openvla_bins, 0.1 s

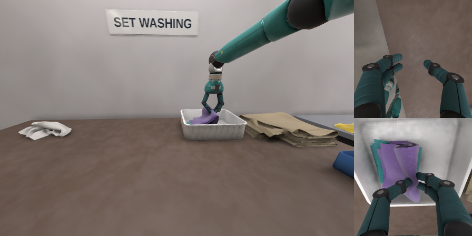R 177 -38 604, -1 94 34, 100 -1 5, 6, tips 0 -10 143, 12 13 145, -12 14 146. L -524 26 119, -15 88 45, 14 -44 89, 44, tips 0 31 145, 12 -30 147, -12 -30 147. Base. Head -42 20. Camera 282, 0 -94 -34

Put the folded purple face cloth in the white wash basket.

129 129 129 128 128 128 0 128 128 128 128 128 128 128 128 128 128 128 128 128 128 128 90 128 128 128 128 128 128 128 128 128 128 128 128 128 128
